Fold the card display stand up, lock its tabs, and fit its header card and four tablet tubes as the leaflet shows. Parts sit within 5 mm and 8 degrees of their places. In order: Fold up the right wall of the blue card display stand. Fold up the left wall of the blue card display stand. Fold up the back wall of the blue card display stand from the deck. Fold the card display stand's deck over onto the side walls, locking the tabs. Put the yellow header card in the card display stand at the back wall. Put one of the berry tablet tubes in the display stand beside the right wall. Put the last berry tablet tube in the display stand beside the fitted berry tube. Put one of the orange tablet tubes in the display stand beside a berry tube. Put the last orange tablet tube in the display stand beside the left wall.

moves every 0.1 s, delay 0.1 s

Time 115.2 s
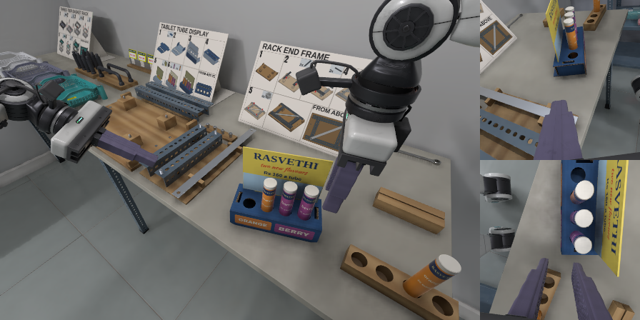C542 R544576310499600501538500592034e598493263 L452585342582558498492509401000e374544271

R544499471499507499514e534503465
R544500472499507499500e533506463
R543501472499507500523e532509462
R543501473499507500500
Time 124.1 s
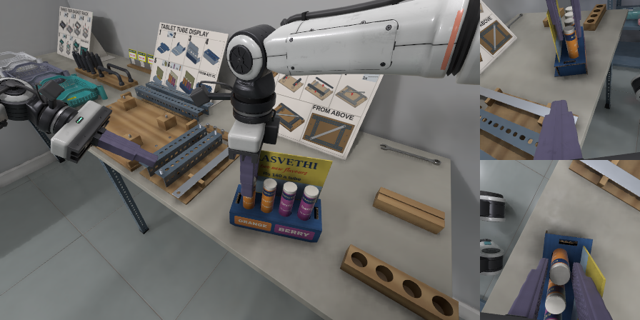C542 R506588329500600500524500597034e564506282 L452585342582558499492509401000e374544271

R511462491500500500510
R524469480
R535481470500500500518e541478478
R541488467e544481475
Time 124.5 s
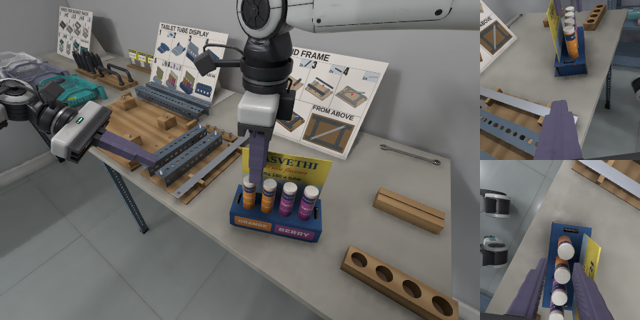C542 R512574324500600500524500597045e572499278 L452585342582557499492509401000e374544271

R541491467499500500507e544486474
R540492467
R541492466499500500510
R540492465
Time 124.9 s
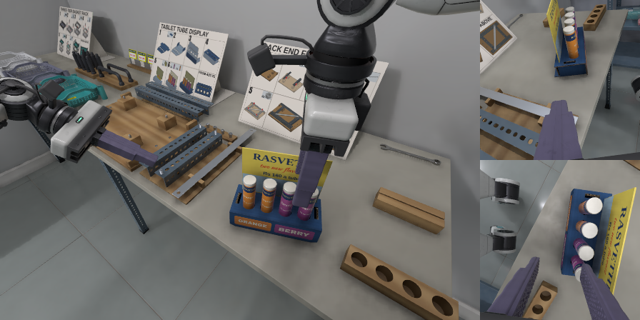C542 R529570310499600501524499597059e591492266 L452585342582557499492509401000e374544271

R537492467
R528494475e523499475
R518497484
R509499492
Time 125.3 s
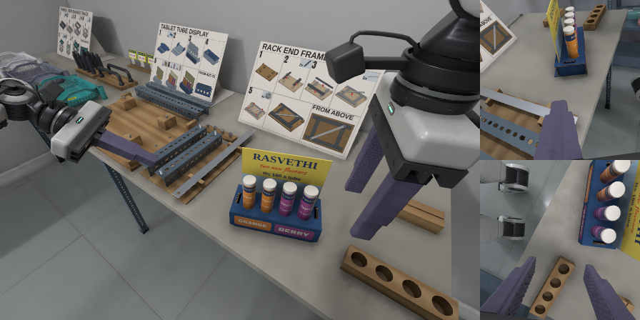C542 R545566297499600501524499597069e607491253 L452585342582558499492509401000e374544271

hold
hold
hold
hold
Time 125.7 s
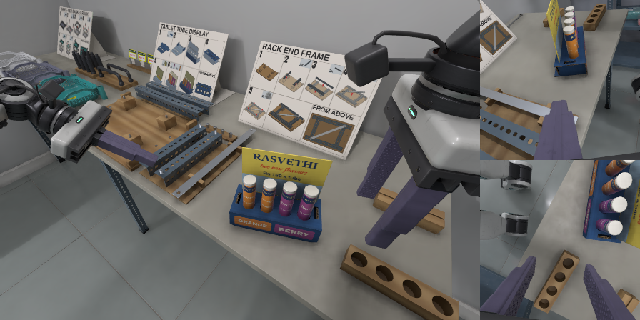C542 R547566295499600500524500597069e609491251 L452585342582558499492509401000e374544271

L500500500500500500540
L500500500500500500540
L500500500500500500540
L500500500500500500540
L500500500500500500540
L500500500500500500540
L500500500500500500540
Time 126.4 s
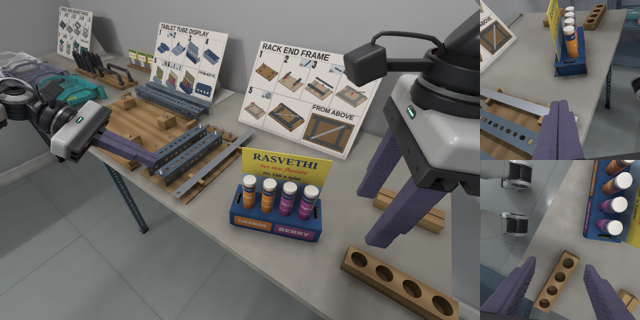C542 R547566295499600500524500597069e609491251 L452585342582558499492509401011e374544271

L500500500500500500538
hold
hold
hold
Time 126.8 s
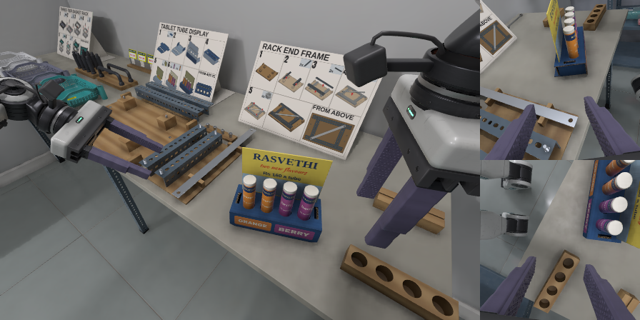C542 R547566295499600500524500597069e609491251 L452585342582558499492509401070e374544271

hold
hold
hold
L500500499
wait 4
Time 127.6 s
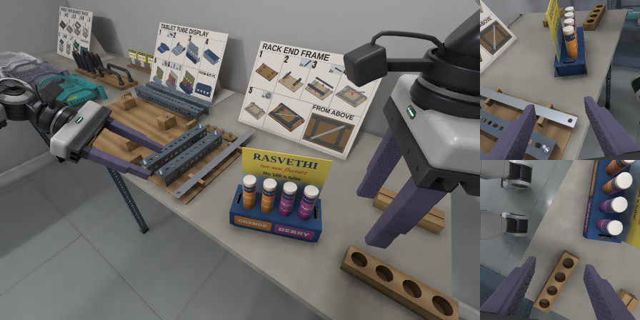C542 R547566295499600500524500597069e609491251 L452585342582558499492509401070e374544270

hold
hold
hold
hold
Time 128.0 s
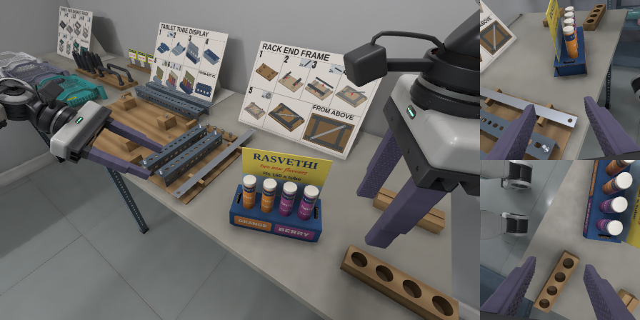C542 R547566295499600500524500597069e609491251 L452585342582558499492509401070e374544270

hold
hold
hold
hold
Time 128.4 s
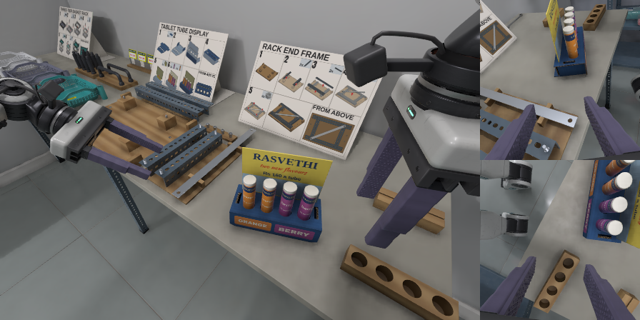C542 R547566295499600500524500597069e609491251 L452585342582558499492509401070e374544270

done
